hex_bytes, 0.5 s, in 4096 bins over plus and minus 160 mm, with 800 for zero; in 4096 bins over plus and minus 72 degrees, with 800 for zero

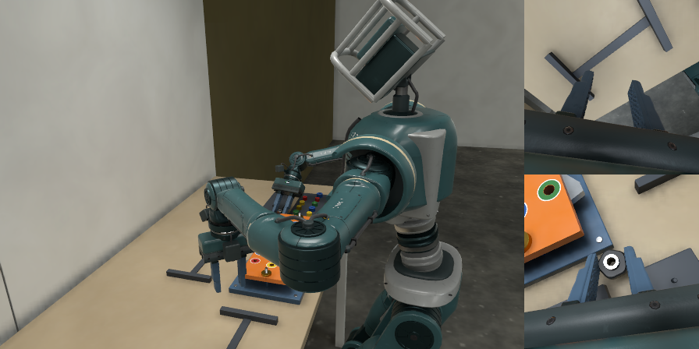R 42 656 1440, -38 70 -61, -85 0 53, 31. L -89 532 803, 0 100 0, 93 0 36, 44. Base. Camera 699, -1 34 94, 100 4 0

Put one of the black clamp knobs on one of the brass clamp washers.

8EF89A7DB8025ED7F7D1D8008008008008008009A1800800800
